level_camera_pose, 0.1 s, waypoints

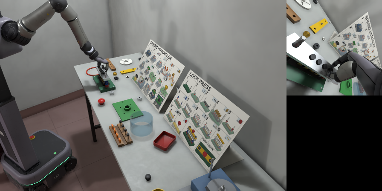R -267 782 1410, 0 98 -19, 99 3 15, 4, tips 13 26 104, 14 48 105, 6 37 56, -8 35 50. Base. Camera 887, -1 57 82, 100 2 0
R433696602500598481599503515004t500500500i500500500m500500500r500500500 B500500500

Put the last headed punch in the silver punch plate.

R433696602501598482599502516000t500504499i500497499m500499500r500499501
